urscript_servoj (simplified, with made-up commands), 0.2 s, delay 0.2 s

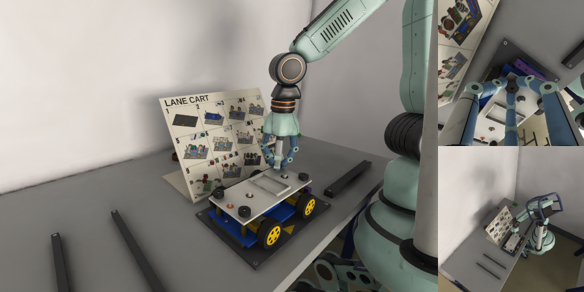R joints -43 -5 131 -11 46 -134, 220 210 93, 0 -1 -100, -100 -7 0, 20, tips 0 -16 146, 17 9 146, -16 10 146. Torso joints 165. Base. Camera -94 687 360, 71 -60 -37, -64 -77 0
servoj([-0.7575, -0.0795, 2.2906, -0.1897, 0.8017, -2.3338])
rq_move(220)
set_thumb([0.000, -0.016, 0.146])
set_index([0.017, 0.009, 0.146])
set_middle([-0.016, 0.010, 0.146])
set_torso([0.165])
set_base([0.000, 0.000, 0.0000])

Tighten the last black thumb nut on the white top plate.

servoj([-0.7523, -0.0832, 2.2955, -0.1836, 0.7996, -1.3911])
rq_move(248)
set_thumb([0.000, -0.004, 0.140])
set_index([0.001, 0.001, 0.139])
set_middle([-0.001, 0.000, 0.138])
set_base([0.000, 0.000, -0.0001])
